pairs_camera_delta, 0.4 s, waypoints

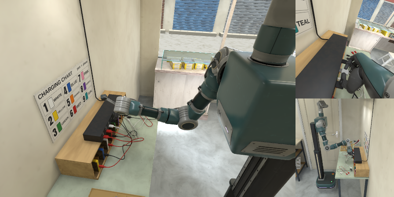R -179 109 938, -40 71 58, 26 -52 81, 5, tips 19 32 107, 18 59 108, 7 45 64, -10 43 57, -21 41 52. Base. Camera 731, 3 -84 -54

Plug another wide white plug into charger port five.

position x=-3 y=+0 z=+1 grip=-5 thumb thumb_x=+0 thumb_y=+5 thumb_z=-2 index index_x=+1 index_y=-5 index_z=-2 middle middle_x=+0 middle_y=+0 middle_z=+0 ring ring_x=-1 ring_y=+0 ring_z=+0 little little_x=+0 little_y=+1 little_z=-1 | base forward=+0 left=+0 turn_left=+0.0
